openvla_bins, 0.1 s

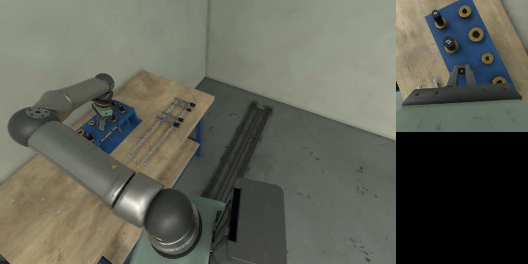R -468 -31 859, -35 78 52, -66 -60 45, 15. Base. Camera 827, 0 -60 -80

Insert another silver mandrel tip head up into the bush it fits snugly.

128 128 128 128 128 128 69 128 128 128
